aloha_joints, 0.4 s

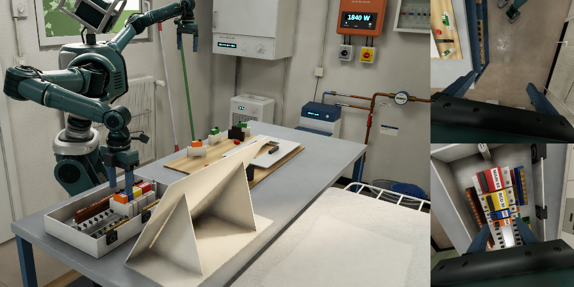R joints 75 125 -90 107 -85 75 -65, 164 -605 99, 0 0 -100, 73 -68 0, 56. L joints 139 52 -114 82 -63 109 -117, 446 343 392, 0 0 -100, -57 82 0, 110. Torso joints 426. Base. Camera 249 -1694 624, 16 93 -34, 99 -16 4
[2.424, 0.901, -1.992, 1.426, -1.101, 1.911, -2.034, 1.00, 1.309, 2.178, -1.579, 1.868, -1.491, 1.314, -1.142, 0.51, 0.426, 0.000, 0.000, 0.000]

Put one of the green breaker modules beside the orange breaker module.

[2.426, 0.896, -1.991, 1.418, -1.099, 1.916, -2.037, 1.00, 1.280, 2.125, -1.495, 2.030, -1.508, 1.357, -0.775, 0.51, 0.423, 0.000, 0.000, 0.000]
